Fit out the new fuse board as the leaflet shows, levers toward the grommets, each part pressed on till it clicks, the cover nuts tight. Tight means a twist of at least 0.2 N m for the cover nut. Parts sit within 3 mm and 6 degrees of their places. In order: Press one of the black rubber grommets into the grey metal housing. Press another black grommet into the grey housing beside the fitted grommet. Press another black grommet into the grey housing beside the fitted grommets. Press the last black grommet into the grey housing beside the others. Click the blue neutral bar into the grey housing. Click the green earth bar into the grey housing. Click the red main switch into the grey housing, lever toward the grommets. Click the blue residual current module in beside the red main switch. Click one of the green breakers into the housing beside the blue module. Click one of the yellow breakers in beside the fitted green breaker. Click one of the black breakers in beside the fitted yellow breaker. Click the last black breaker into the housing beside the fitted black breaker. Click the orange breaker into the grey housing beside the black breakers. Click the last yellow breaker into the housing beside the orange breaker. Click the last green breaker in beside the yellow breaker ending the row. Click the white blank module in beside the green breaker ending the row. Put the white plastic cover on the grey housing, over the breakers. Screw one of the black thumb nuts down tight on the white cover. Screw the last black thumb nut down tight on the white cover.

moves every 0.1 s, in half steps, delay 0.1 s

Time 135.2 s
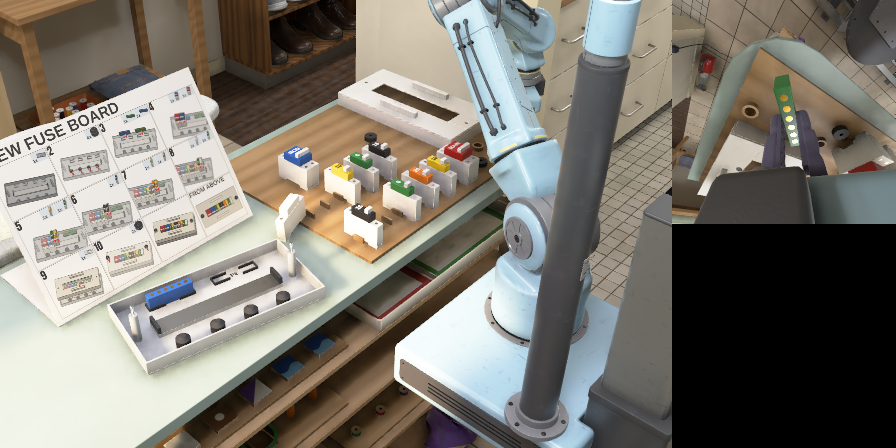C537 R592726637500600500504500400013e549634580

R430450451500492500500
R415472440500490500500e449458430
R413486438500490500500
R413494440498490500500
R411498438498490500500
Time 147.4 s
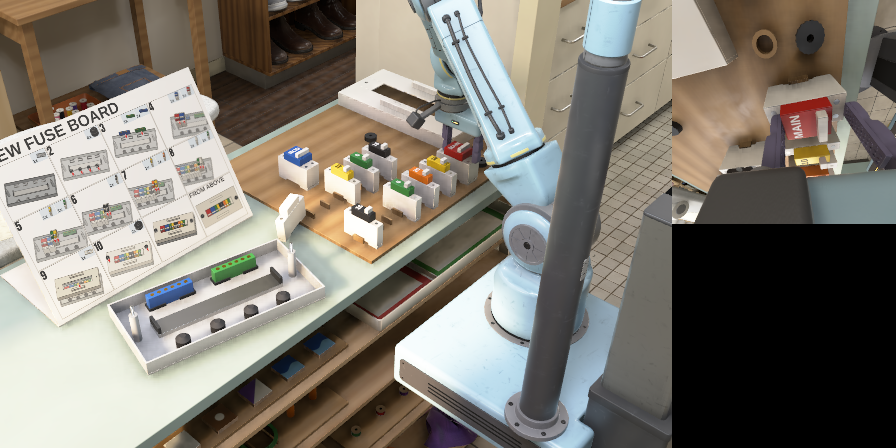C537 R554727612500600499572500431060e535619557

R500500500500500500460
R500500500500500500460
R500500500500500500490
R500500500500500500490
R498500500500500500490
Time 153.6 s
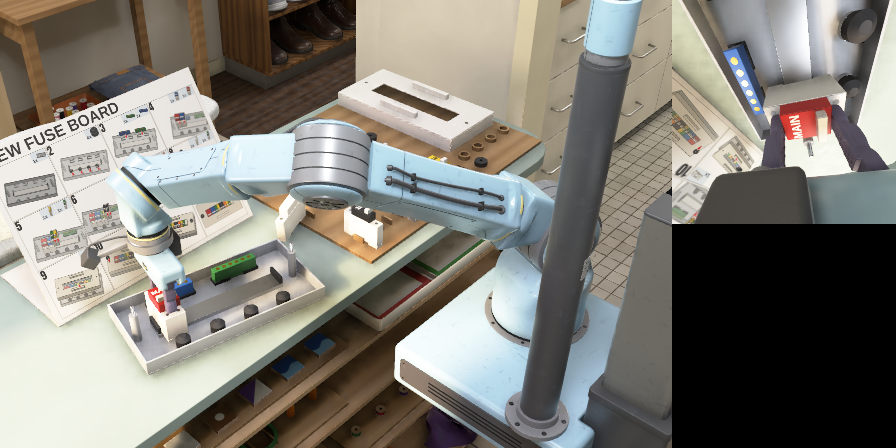C537 R425726506499600499553500415044e493647473

hold
hold
R500506500
R500498500500500500500
R500496500
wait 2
R500496500500500500515
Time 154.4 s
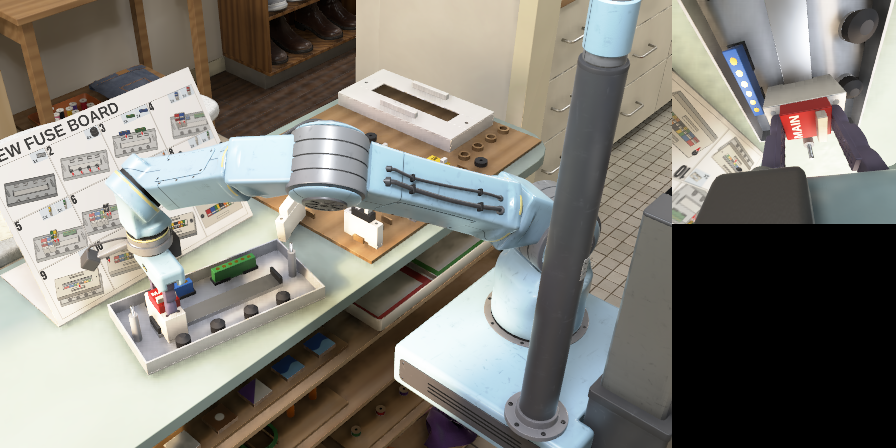C537 R425727506500600500553500415044e493647473

R500496500500500500511
hold
hold
R500502502
hold
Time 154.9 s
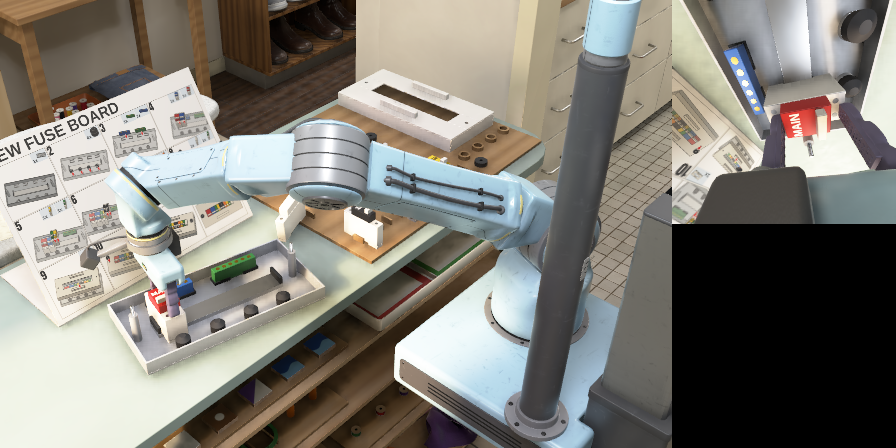C537 R425726506500600500553500415055e493647473

R498488502
R498466502
R505450514
R518450537500498500500
R529462563500496500505
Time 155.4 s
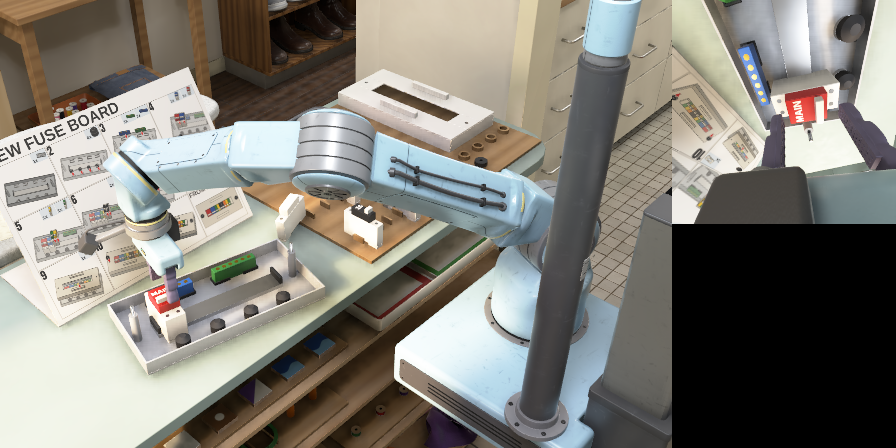C537 R426718509500600500554500416055e495644475

R536482582500494500500
R542494592500494500500
R544498596500494500500
R546500596500494500500
R544500594500494500500e502486548
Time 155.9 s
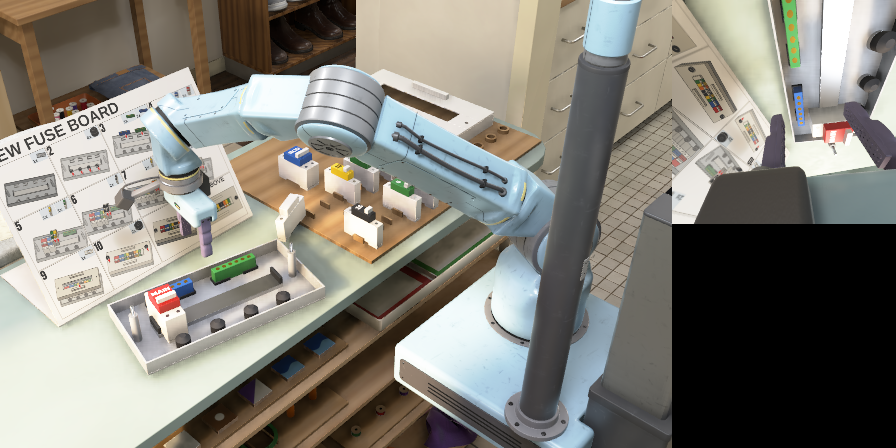C537 R437715532499600500558500419060e497635486

R544500592500494500500
R544500594500494500500
R544500594502494498500
R544500594502494498500
R544500592500494500500
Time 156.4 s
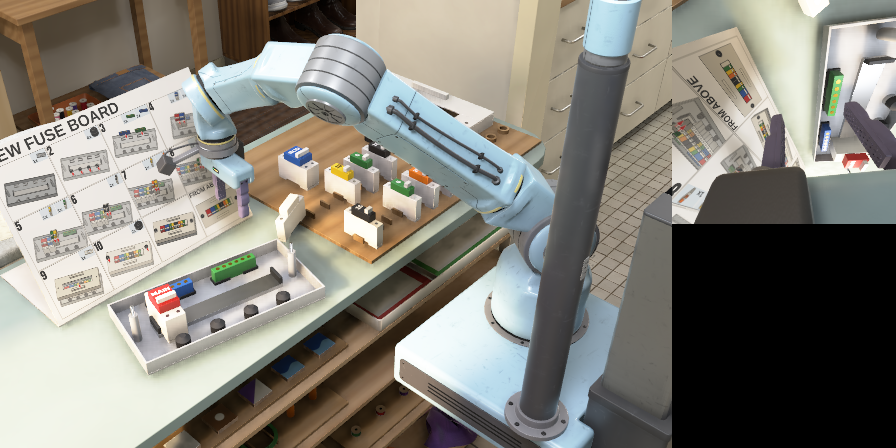C537 R449715558500600500563500422060e498632501

R546500594500494500500
R544500592500494500500
R544500592500494500500
R544500594500494500500
R544500594500494500500
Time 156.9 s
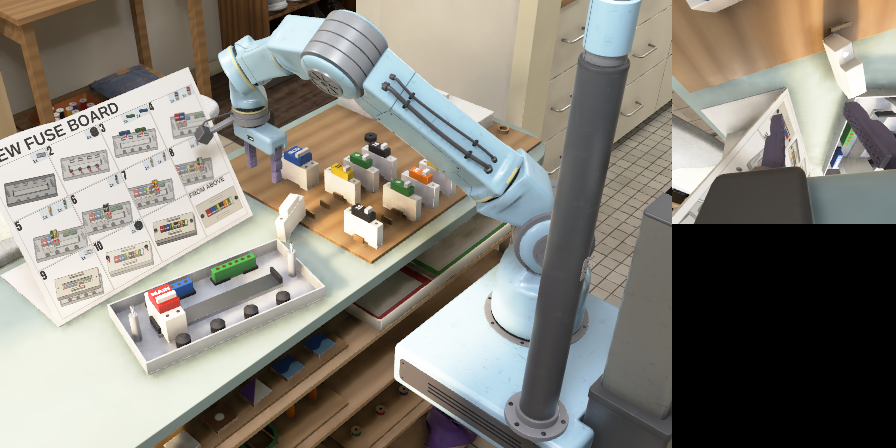C537 R461715583500600500568500426060e500631519

R544502594500494500500
R544500592500494500500e507518564
R538500582500494500500
R529502561500496500500
R520500539502496500500
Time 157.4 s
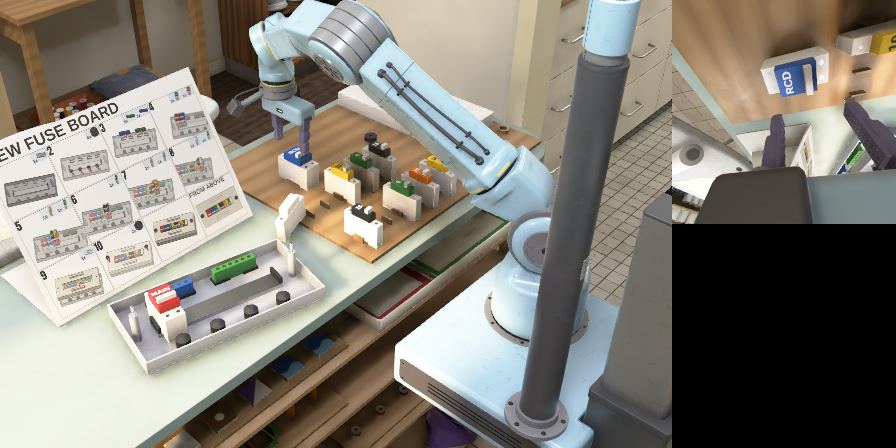C537 R472715607500600499572500430060e502635537

R509500516
R502500504500500500500
hold
hold
hold
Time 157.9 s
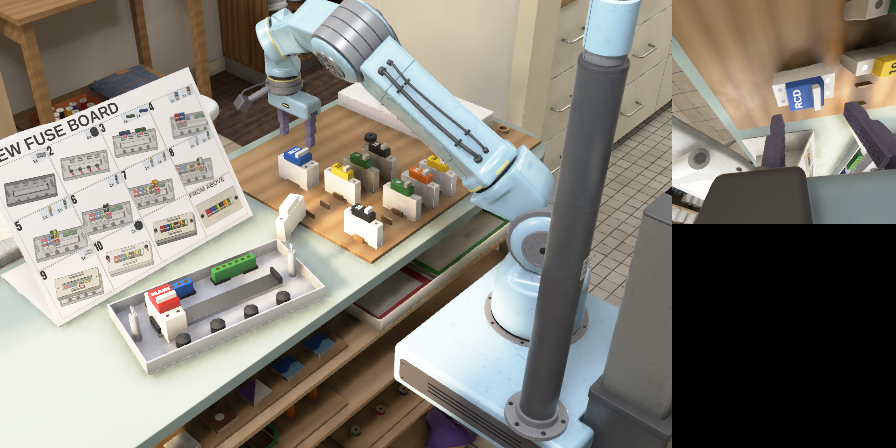C537 R473715611500600500572500431060e503636541

R500518500
R502536500502502500500
R504540498
R504536496
R502532498
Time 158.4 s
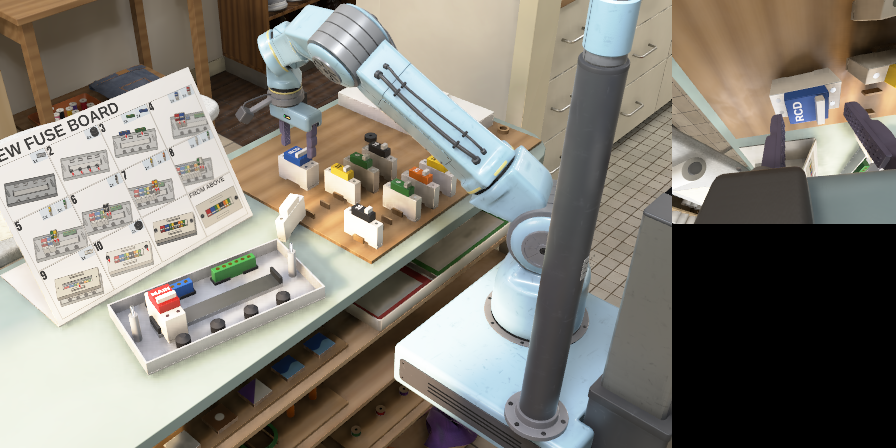C537 R474722610500600501572500430060e502638542

R502528498
R502514498
R502504498
hold
R500500500500500500460
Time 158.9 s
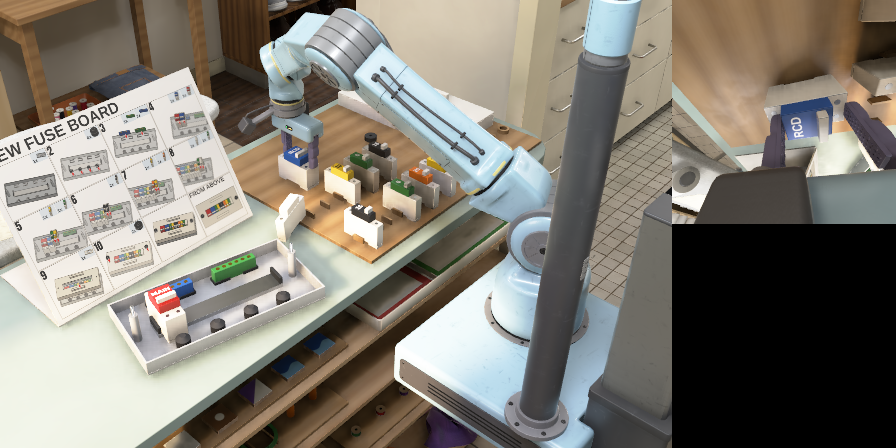C537 R474727610500600500572500430060e501640542

R500500500500500500460
R500500500500500500460
R500500500500500500460
R500500500500500500490
R500500500500500500490
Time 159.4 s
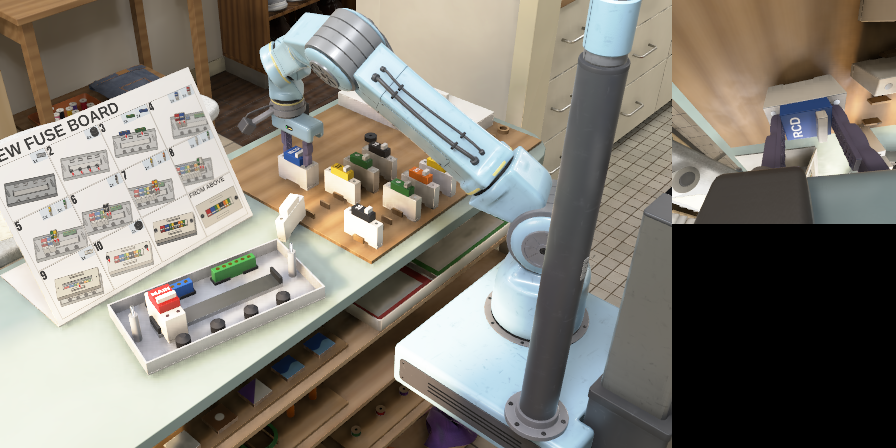C537 R474727610500600500572500430044e501640542

R500500500500500500490
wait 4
R498472500
R498442500
R496414492
R491406478500502500500
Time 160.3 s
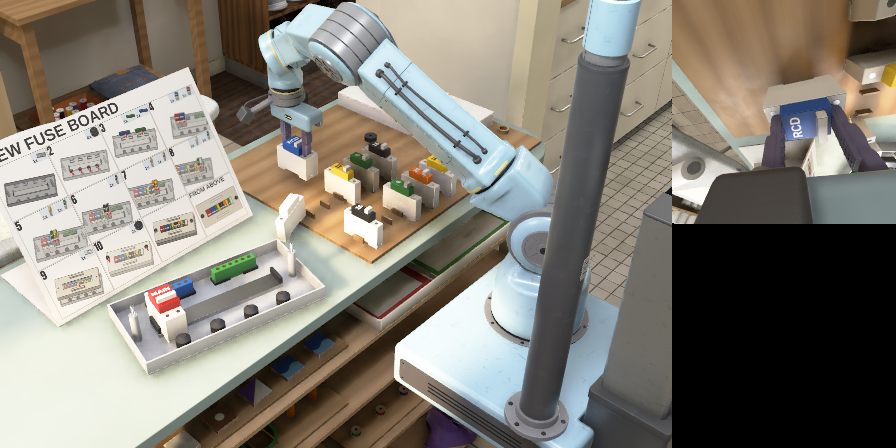C537 R474718610500600501572501430044e502637541

R478422447500504500500
R464448418500506500500
R457474402500508500500
R457486400500508500500
R459494398498506498500e492490424
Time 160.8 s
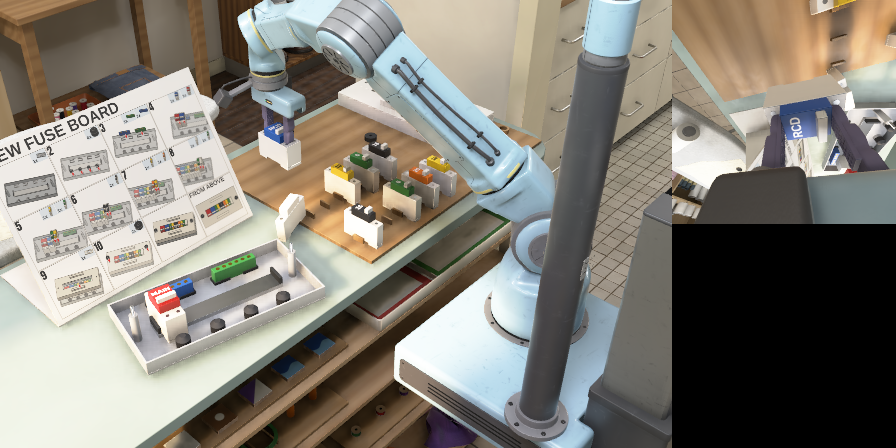C537 R466704591499600501568501427044e505627527

R457498396498506498500
R455500396500508500500
R457498398500508500500
R459498398500506500500
R457500398500506500500
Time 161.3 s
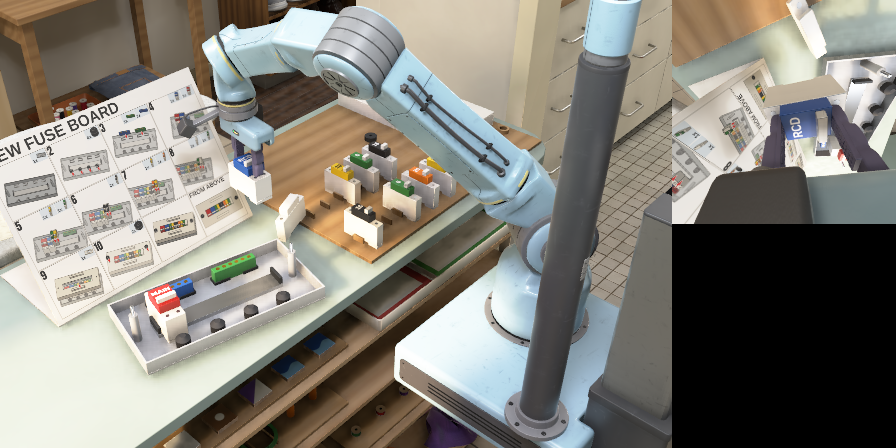C537 R455703563500600501563500422044e504625507

R457498398500506500500
R457500396498506500500
R457500396498508500500
R457500396500508500500
R459498398500506500500
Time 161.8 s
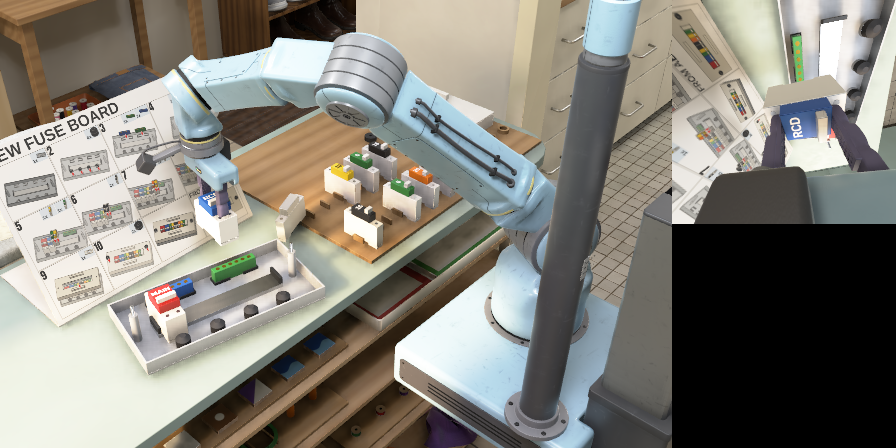C537 R443703535500600500558500418044e504626490

R461500400500506500500e497522442
R464504414500506502500
R471510431500504502500
R486516463498502500500
R495520488
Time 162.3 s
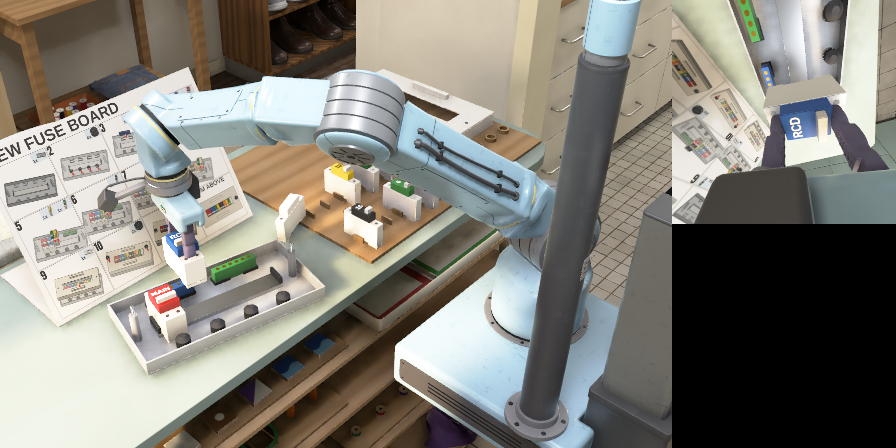C537 R434705512499600501553501415044e503632476

hold
R502502500
hold
hold
hold
hold
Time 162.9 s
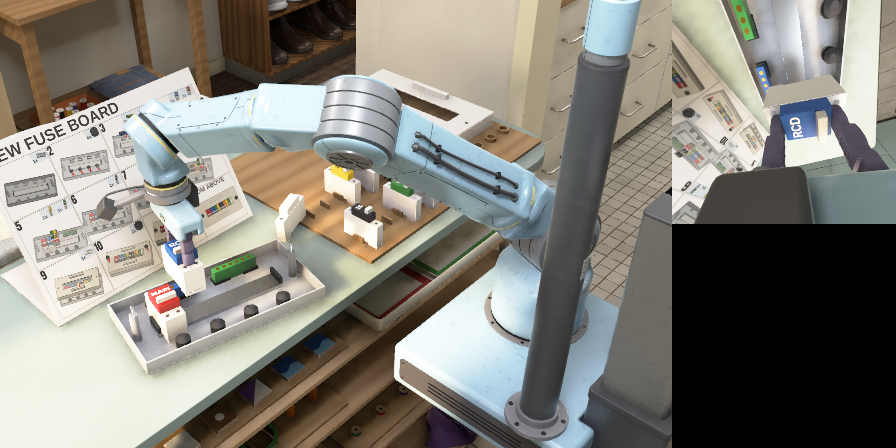C537 R434707512500600500553501415044e502633475

hold
R498526500
R496552498
R496562498
R498556498500502500500
R500550500
